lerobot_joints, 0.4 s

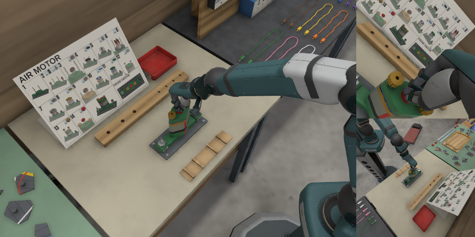R joints 42 19 109 13 0, 488 -369 163, 2 -2 -100, 74 -67 3, 0, tips 14 43 123, 22 48 125, 5 46 123. Torso joints 630. Base. Camera 514 238 964, -2 -58 -82, -100 3 0
{"j1.pos": 42.3, "j2.pos": 19.5, "j3.pos": 109.5, "j4.pos": 12.6, "j5.pos": -0.1, "grip.pos": 0, "thumb_x.pos": 14.3, "thumb_y.pos": 42.8, "thumb_z.pos": 123.3, "index_x.pos": 21.6, "index_y.pos": 48.0, "index_z.pos": 124.6, "middle_x.pos": 4.9, "middle_y.pos": 45.7, "middle_z.pos": 122.9, "t1.pos": 629.7, "forward.pos": 0.0, "left.pos": 0.0, "turn_left.pos": 0.0}

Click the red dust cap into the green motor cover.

{"j1.pos": 42.3, "j2.pos": 14.6, "j3.pos": 110.2, "j4.pos": 16.8, "j5.pos": -0.1, "grip.pos": 19, "thumb_x.pos": 14.9, "thumb_y.pos": 29.1, "thumb_z.pos": 124.7, "index_x.pos": 21.8, "index_y.pos": 63.5, "index_z.pos": 125.8, "middle_x.pos": 4.2, "middle_y.pos": 62.7, "middle_z.pos": 125.2, "t1.pos": 629.5, "forward.pos": 0.0, "left.pos": 0.0, "turn_left.pos": 0.0}
